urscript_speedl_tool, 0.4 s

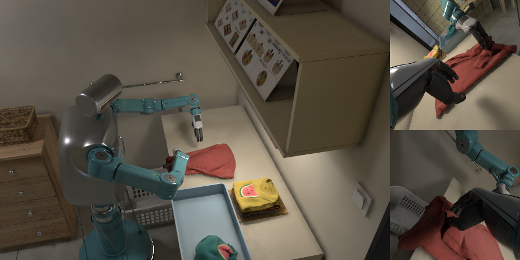R -141 1339 1499, -4 95 30, -12 -30 95, 12, tips 15 35 123, 21 61 125, 4 62 124. L -25 1291 1654, 2 99 -10, -26 10 96, 39, tips 15 -20 124, 21 -74 125, 4 -74 125. Base. Camera 1378, -2 60 80, 100 3 0

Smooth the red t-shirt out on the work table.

speedl(in_tool([-0.009, 0.010, -0.061, 0.02, 0.01, -0.02]), a=5) # right
rq_move(171) # right
set_thumb([0.000, -0.011, 0.000]) # right
set_index([0.000, 0.012, 0.000]) # right
set_middle([0.000, 0.013, 0.001]) # right
speedl(in_tool([0.000, 0.000, 0.000, 0.00, 0.00, 0.00]), a=5) # left
rq_move(150) # left
set_thumb([0.000, 0.000, 0.000]) # left
set_index([0.000, 0.000, 0.000]) # left
set_middle([0.000, 0.000, 0.000]) # left
set_base([0.000, 0.000, 0.000])
